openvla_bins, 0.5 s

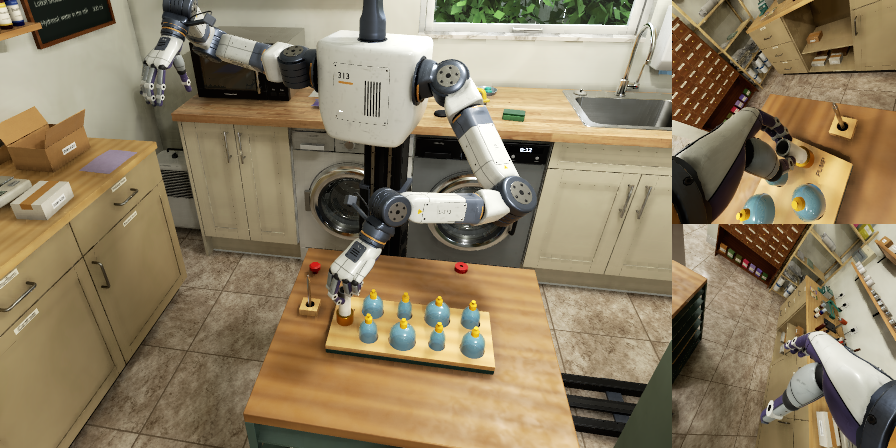R -419 -335 1214, 2 83 55, -42 51 -75, 96, tips 15 -12 123, 21 106 124, 4 106 125, -13 107 122, -28 104 102. L 21 155 1050, -2 81 58, 75 -37 54, 20, tips 15 -30 124, 24 -65 125, 7 -64 125, -10 -42 56, -22 -42 51. Base. Camera 818, -2 -83 -55

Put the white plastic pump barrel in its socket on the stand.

128 128 128 128 128 128 255 128 128 128 128 128 128 128 128 128 128 128 128 128 128 128 128 137 134 128 128 128 13 128 128 128 128 128 128 128 128 128 128 128 128 128 128 128 128 128 128
